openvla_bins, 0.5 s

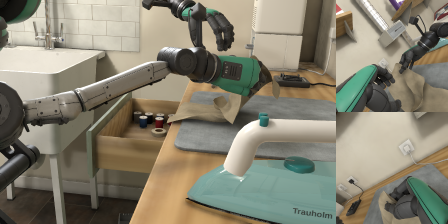R 183 -89 840, 36 2 93, 92 17 -35, 0, tips 18 38 125, 22 53 126, 3 52 125, -12 47 121, -27 49 109. L 114 -157 939, 30 95 -5, -60 23 77, 42, tips 15 -18 124, 21 -75 126, 4 -75 126, -12 -75 122, -27 -78 109. Camera 471, 3 -95 -31

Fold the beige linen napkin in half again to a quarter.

128 128 128 128 128 128 0 128 128 128 128 128 128 128 128 128 128 128 128 128 128 128 93 148 150 104 127 106 110 128 128 128 128 128 128 128 128 128 128 128 128 128 128 128
